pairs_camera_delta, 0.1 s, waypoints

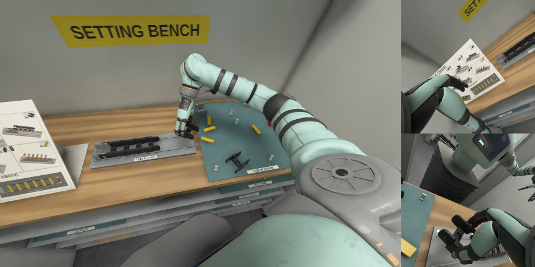R -54 -22 558, -4 62 78, -41 70 -58, 51, tips 13 8 105, 17 71 105, 3 71 105. L -447 154 205, -5 63 78, 49 69 -53, 81, tips 13 10 103, 18 -89 104, 3 -90 105. Base. Head -29 47. Camera 540, 4 -62 -78

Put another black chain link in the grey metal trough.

R: position x=-99 y=+17 z=+1 rotation rx=+1.7 ry=-18.9 rz=-23.6 grip=-14 thumb thumb_x=+2 thumb_y=+32 thumb_z=-7 index index_x=+0 index_y=-21 index_z=-3 middle middle_x=+0 middle_y=-11 middle_z=-2 | L: position x=-1 y=+1 z=+0 rotation rx=+0.4 ry=+0.6 rz=+0.3 | base forward=+0 left=+0 turn_left=+0.0 | head pan=+0.6 tilt=+0.0
